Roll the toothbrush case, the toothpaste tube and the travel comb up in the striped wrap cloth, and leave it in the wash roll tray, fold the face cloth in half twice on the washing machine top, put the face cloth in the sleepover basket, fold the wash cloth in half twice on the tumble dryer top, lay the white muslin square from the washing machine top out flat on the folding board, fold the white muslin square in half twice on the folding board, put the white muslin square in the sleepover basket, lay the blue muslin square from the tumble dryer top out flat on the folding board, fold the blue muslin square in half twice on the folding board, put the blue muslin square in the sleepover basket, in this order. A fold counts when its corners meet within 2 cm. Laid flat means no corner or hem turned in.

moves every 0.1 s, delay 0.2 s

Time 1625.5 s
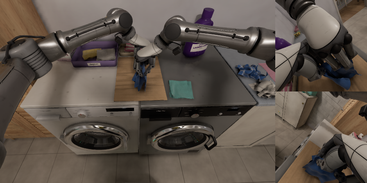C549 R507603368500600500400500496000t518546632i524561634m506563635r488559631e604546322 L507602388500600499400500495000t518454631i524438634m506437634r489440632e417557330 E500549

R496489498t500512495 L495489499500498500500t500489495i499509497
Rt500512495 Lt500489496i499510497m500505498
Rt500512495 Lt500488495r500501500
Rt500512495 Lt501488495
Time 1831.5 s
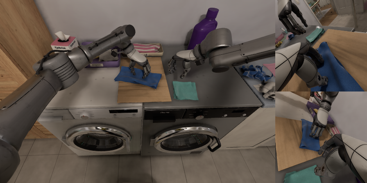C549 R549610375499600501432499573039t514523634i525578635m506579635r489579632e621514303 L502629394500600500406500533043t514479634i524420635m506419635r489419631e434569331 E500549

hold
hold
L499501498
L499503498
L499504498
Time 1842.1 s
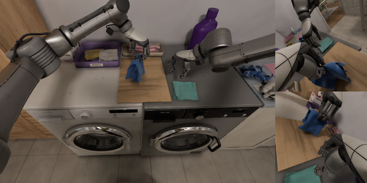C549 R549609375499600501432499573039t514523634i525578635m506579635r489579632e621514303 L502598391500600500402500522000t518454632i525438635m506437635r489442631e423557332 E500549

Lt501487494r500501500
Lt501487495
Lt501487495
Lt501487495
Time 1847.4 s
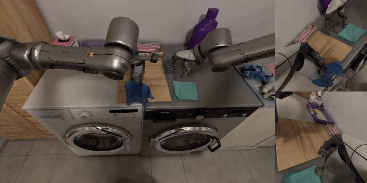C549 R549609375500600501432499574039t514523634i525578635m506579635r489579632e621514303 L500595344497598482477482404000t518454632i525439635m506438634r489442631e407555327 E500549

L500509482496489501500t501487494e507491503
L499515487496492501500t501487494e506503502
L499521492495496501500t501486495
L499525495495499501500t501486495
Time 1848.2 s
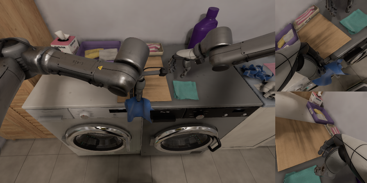C549 R549608375499600501432499573039t514523634i525578635m506579635r489579632e621513303 L500607333500595470500470405000t518454632i525438635m506438634r489442631e411557329 E500549

Lt501486494
L499499498500500499500t501486494
Lt501486494
Lt501486494
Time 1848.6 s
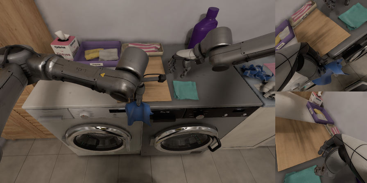C549 R549609375499600501432499574039t514523634i525578635m506579635r489579632e621513303 L500613332500595468500468405000t518454632i525438635m506438635r489442631e411561328 E500549

Lt501486494
Lt501486494
Lt501486494
Lt501486494
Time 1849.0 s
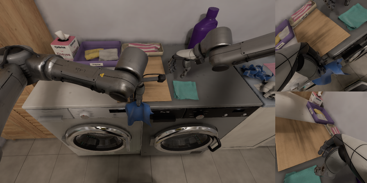C549 R549609375500600501432499573039t514523634i525578635m506579635r489579632e621513303 L500613332500595467499467405000t518454632i525438635m506438635r489442631e411561328 E500549

Lt501486494
Lt501486494
Lt501486494
Lt501486494
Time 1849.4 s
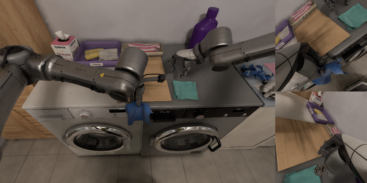C549 R549609375500600501432499573039t514523634i525578635m506579635r489579632e621513303 L500613332500595467499467405000t518454632i525438635m506438635r489442631e410561328 E500549

Lt501486494
Lt501486494
Lt501486494
L499500501t501486494
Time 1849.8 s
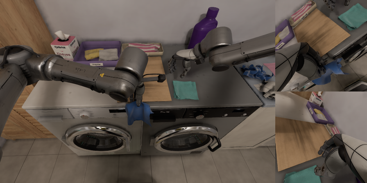C549 R549609375499600501432499573039t514523634i525578635m506579635r489579632e621513303 L500613332500595467499467405000t518454632i525438635m506438635r489442631e410561328 E500549

L499504508t501486494
L499508514499500500500t501486494
L499510516t501486494
L499510517t501486494
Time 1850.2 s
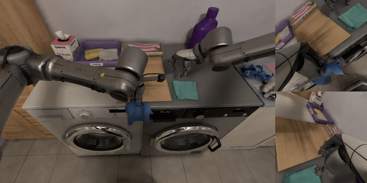C549 R549608375499600501432499573039t514523634i525578635m506579635r489579632e621513303 L500613334500595467499467405000t518454632i525438635m506438635r489442631e410561328 E500549

L499510517500500499500t501486494
L499508517499500499500t501486494e499502498
L499504517t501486494e501499499
L499502518500500500500t501486494e503496501
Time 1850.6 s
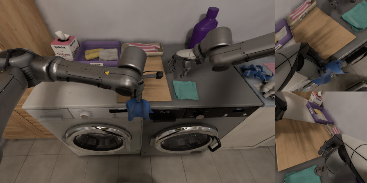C549 R549609375500600501432499574039t514523634i525578635m506579635r489579632e621513303 L500618341500594466499466406000t518454632i525438635m506438635r489442631e410563328 E500549

L499502518t501486494e502500501
L499500519t501486494e502499501
L499500519500500500500t501486494
L499499519t501486494
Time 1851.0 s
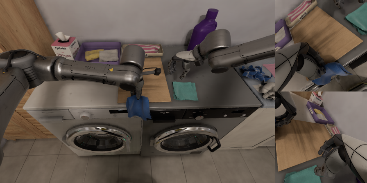C549 R549610375500600500432499574039t514523634i525578635m506579635r489579632e621515303 L500621349500593465499465407000t518454632i525438635m506438635r489442631e411564328 E500549

L499500519t501486494
L499500519500500499500t501486494
L499500519t501486494
L499500519500500500500t501486494
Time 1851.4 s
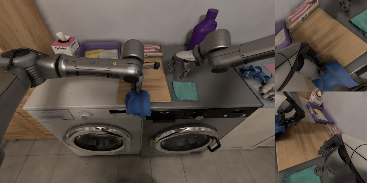C549 R549610375500600501432499574039t514523634i525578635m506579635r489579632e621515303 L500622357500593464499464407000t518454632i525438635m506438635r489442631e413563328 E500549

L500500518t501486494
L500500518t501486494
L499500518t501486494
L498501519500499500500t501486494
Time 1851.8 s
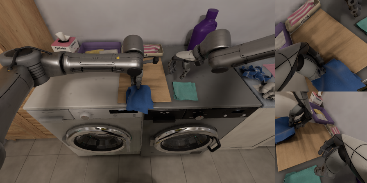C549 R549610375500600501432499574039t514523634i525578635m506579635r489579632e621515303 L500622366500593463499463407000t518454632i525438635m506438635r489442631e415563329 E500549

L499502519t501486494
L500502519t501486494
L499501519t501486494
L499501518t501486494
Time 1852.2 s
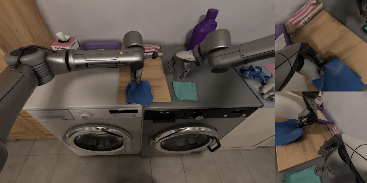C549 R549610375500600501432499574039t514523634i525578635m506579635r489579632e621515303 L500623374500593462500462407000t518454632i525438635m506438635r489442631e418563330 E500549

L499502518t501486494
L499502519t501486494e511498502
L499502519t501486494
L500501516t501486494
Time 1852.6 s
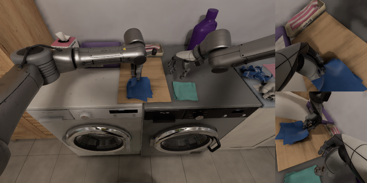C549 R549610375500600501432499574039t514523634i525578635m506579635r489579632e621515303 L500624383500593462500462407000t518454632i525438635m506438635r489442631e423563331 E500549

L499500509t501486494
L499499502t501486494
Lt501486494
Lt501486494
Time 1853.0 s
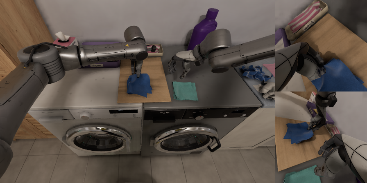C549 R549610375499600501432499574039t514523634i525578635m506579635r489579632e621515303 L500625389500593462500462407000t518454632i525438635m506438635r489442631e426562332 E500549

Ri500502500 Lt501486494
Rt502513501i501513501m500508502r500503500 Lt501486494
Rt507542494i503545493m500533504r499517501 Lt501486494
Rt512564480i504563479m499556496r497544497 Lt501486494
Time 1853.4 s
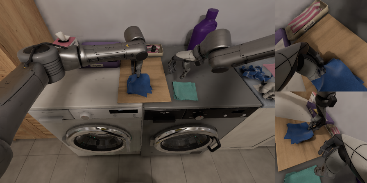C549 R549610375499600501432499574040t514523634i525579635m506579635r489579632e621515303 L500625390500593463500463407000t518454632i525438635m506438635r489442631e426562332 E500549

Rt514566467i502551476m498566480r494560484 Lt501486494
Rt509541473i501527481m498550474r494549479 Lt501486494
Rt504517487i500510491m499522485r495531478 Lt501486494
Rt501505495i500506494m500509491r498509493 Lt501486494
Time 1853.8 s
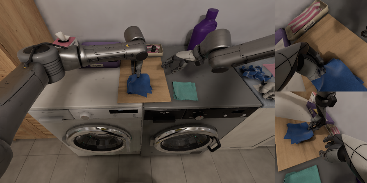C549 R549610375499600501432499574038t526584618i528641618m506637632r486624628e621515303 L500625390500593463500463407000t518454632i525438635m506438635r489442631e426562332 E500549

Rt500500499i501498502m500488509r500497503 Lt501486494
Rt499495500i502487511m500438522r502463520 Lt501486494
Rt498489501i502474520m501392494r506409506 Lt501486494
Rt497484500i502477515m501404446r507398459 Lt501486494
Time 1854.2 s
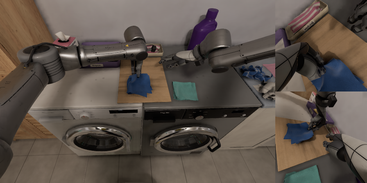C549 R549610375499600501432499573037t530602603i529651609m505659617r481650612e621515303 L500625390500593463500463407000t518454632i525438635m506438635r489442631e426562332 E500549

Rt498487502m505450438r505435434 Lt501486494
Rt499494499i500490504m501492462 Lt501486494
Rt500498499 Lt501486494
Rt500500498m500500494r500501495 Lt501486494
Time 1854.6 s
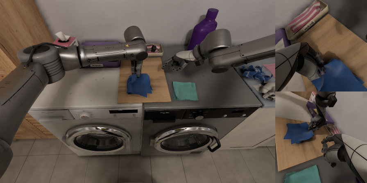C549 R549610375500600501432499574000t528588603i531624628m507543583r489539583e621515303 L500625390500593463500463407000t518454632i525438635m506438635r489442631e426562332 E500549

R497500496500499500500t500500497i500499501m500499496 Lt501486494
R491503488500496499500t500500499m500500497 Lt501486494
R486506480499493498500t500499501 Lt501486494
R484508477499492498500m500500498 Lt501486494
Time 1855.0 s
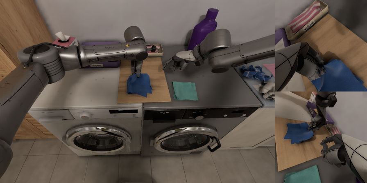C549 R549610375499600500432499573000t527586601i531619631m506544572r489540563e621515303 L500625390500593463500463407000t518454632i525438635m506438635r489442631e426562332 E500549

R484508477498491498500 Lt501486494
R484508478498491498500 Lt501486494
R483509478499492498500 Lt501486494
R482511481499493499500 Lt501486494
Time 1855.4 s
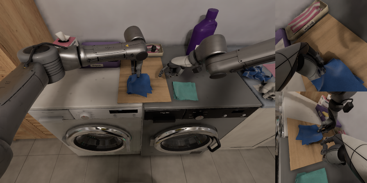C549 R543614366502600499424502565000t527586602i531619631m506544571r489541563e620515304 L500625390500593463500463407000t518454632i525438635m506438635r489442631e426562332 E500549

R481513484499494500500 Lt501486494
R479514487499495500500 Lt501486494
R479515487500495500500 Lt501486494
R480514487500495500500 Lt501486494
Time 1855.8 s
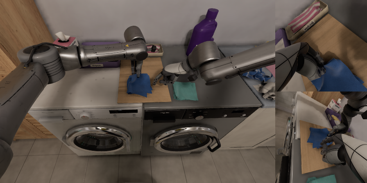C549 R536618359504600498418505557000t527586602i531619631m506544571r489541563e618519307 L500625390500593463500463407000t518454632i525438635m506438635r489442631e426562332 E500549

R482513488500496500500 Lt501486494
R489507493 Lt501486494
Lt501486494
Lt501486494
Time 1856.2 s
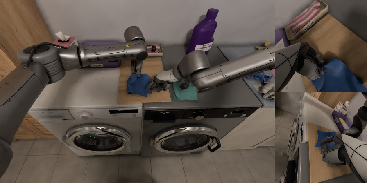C549 R528625354505600498414505551000t527586602i531619631m506544571r489541563e616526312 L500625390500593463500463407000t518454632i525438635m506438635r489442631e426562332 E500549

Lt501486494
R499500499 Lt501486494
R499502500 Lt501486494
R498504501500499501500 Lt501486494
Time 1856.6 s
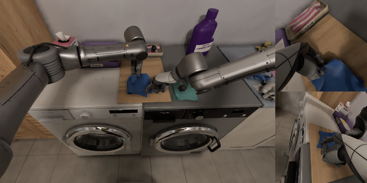C549 R527625353505600498414505550000t527586602i531619631m506544571r489541563e615527312 L500625390500593463500463407000t518454632i525438635m506438635r489442631e426562332 E500549

R498505502 Lt501486494
R498506503 Lt501486494
R498506502 Lt501486494
R498505501 Lt501486494
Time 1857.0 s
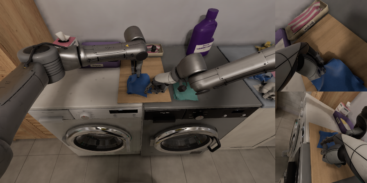C549 R527627354504600498413504550000t527586602i531619631m506544571r489541563e615529313 L500625390500593463500463407000t518454632i525438635m506438635r489442631e426562332 E500549

Lt501486494
Lt501486494
Lt501486494
Lt501486494
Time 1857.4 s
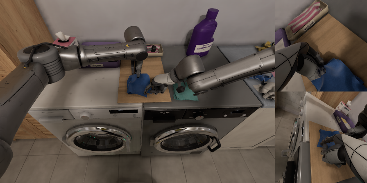C549 R526629355504600498413504550000t527586602i531619631m506544571r489541563e614530314 L500625389500593463500463407000t518454632i525438635m506438635r489442631e426562332 E500549

Lt501486494
R499501499 Lt501486494
R499502499 Lt501486494
R499502499 Lt501486494
R500502499 Lt501486494
R500502499 Lt501486494
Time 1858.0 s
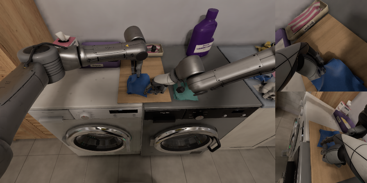C549 R526630355504600498413504550000t527586602i531619631m506544571r489541563e615531314 L500625390500593463500463407000t518454632i525438635m506438635r489442631e426562332 E500549

R499501499 Lt501486494
R499501499 Lt501486494
Lt501486494
R499501499 Lt501486494
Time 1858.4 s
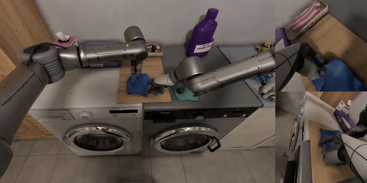C549 R526631355504600498413504550000t527586602i531619631m506544571r489541563e615532314 L500625390500593463500463407000t518454632i525438635m506438635r489442631e426562332 E500549

Lt501486494
Lt501486494
Lt501486494
Lt501486494
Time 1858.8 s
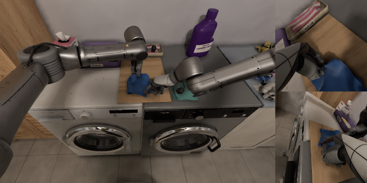C549 R526631356503600498413504550000t527586602i531619631m506544571r489541563e615533314 L500625390500593463500463407000t518454632i525438635m506438635r489442631e426562332 E500549

Lt501486494
Lt501486494
Lt501486494
R500500499i500500499 Lt501486494
R502500499 Lt501486494
R503500500 Lt501486494
R504500501 Lt501486494
R504500501i500499501 Lt501486494
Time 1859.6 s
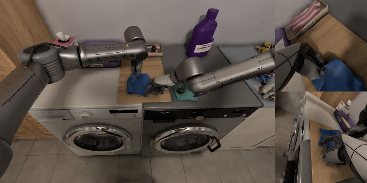C549 R527631356503600498413504550000t527586602i531619630m506544571r489541563e615533314 L500625390500593463500463407000t518454632i525438635m506438635r489442631e427562332 E500549

R504500501 Lt501486494
R504500501i499498501 Lt501486494
R504500501i499497501 Lt501486494
R504500501 Lt501486494
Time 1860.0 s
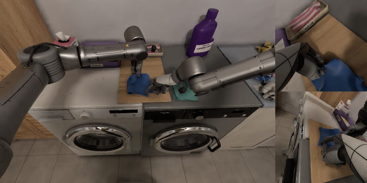C549 R529631357503600498413504550000t527586602i532620630m506544571r489541563e616532313 L500625390500593463500463407000t518454632i525438635m506438635r489442631e427562332 E500549

R504500501i499497502 Lt501486494
R504501501 Lt501486494
R504501501 Lt501486494
R505500502 Lt501486494
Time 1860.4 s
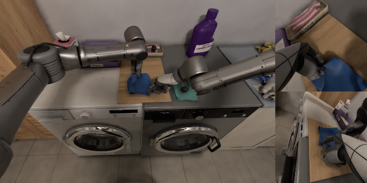C549 R531631358503600498413504549000t527586602i531619631m506544571r489541563e616531313 L500625390500593463500463407000t518454632i525438635m506438635r489442631e427562332 E500549

R505501502 Lt501486494
R504501501i498496501 Lt501486494
Ri499498501 Lt501486494
Ri499496501 Lt501486494
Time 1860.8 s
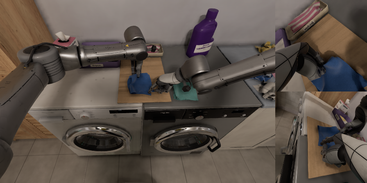C549 R533631359503600498413503549000t527586602i532620631m506544571r489541563e616530312 L500625390500593463500463407000t518454632i525438635m506438635r489442631e427562332 E500549

Lt501486494
Lt501486494
Ri499497501 Lt501486494
Lt501486494
L499500500t501486494
L499502502499501500500t501486494
L500505503497501500500t501486494
L500505504497500499500t501486494
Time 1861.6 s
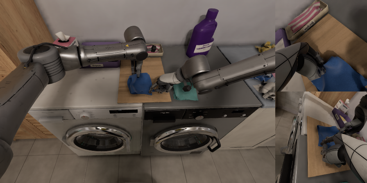C549 R533631359503600498413503550000t527586602i531618631m506544571r489541563e617530312 L500625390500593463499463407000t518454632i525438635m506438635r489442631e427562332 E500549

L499504504498500500500t501486494
L499502501499500500500t501486494
Lt501486494
Lt501486494
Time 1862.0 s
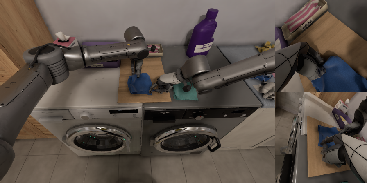C549 R533631359503600498413503550000t527586602i531618631m506544571r489541563e617530312 L500628392500591459499459409000t518454632i525438635m506438635r489442631e430563332 E500549

Lt501486494
Ri500497501 Lt501486494
Lt501486494
L500500500t501486494
Ri500498501 Lt501486494
Lt501486494
Lt501486494
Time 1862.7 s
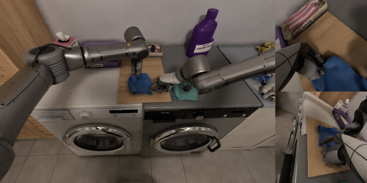C549 R533631359503600498413503550000t527586602i531618631m506544571r489541563e617530312 L501628392500591459499459409000t518454632i525438635m506438635r489442631e430563332 E500549

Lt501486494
Lt501487495
L498499499t500491497i499508498m500503499
L498499500t500493498i499507498
Lt500495498i499505498m500502499r500499500
L499499500t499500500i499502499m500502500r500498500
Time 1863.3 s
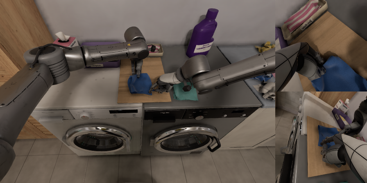C549 R533631359503600498413503550000t527586602i531619631m506544571r489541563e617530312 L500628392500591459499459409000t518454633i525439635m506438635r489442631e430563332 E500549

L498499501t498508501i500496500m500497500r500493500
Lt499507501i500499500m500500501r500496500
L498498500500499500500t498509501i500495500m500496500r500494500
L498498500t499503500i500499500m500499500r500498500
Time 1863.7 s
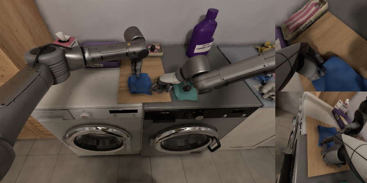C549 R533631359503600498413503550000t527586602i531619631m506544571r489541563e617530312 L500628393500591459499459409005t517459634i525438635m506437635r489438631e430563332 E500549

L499496502t499505500i500496500m500496500r500495500
L499495503501500500500t500501500i500499500m500499500r500499500
L499494503t499504500i500495500m500496500r500496500
L499494503501500500500t500501500i500498500m500499500r500499500
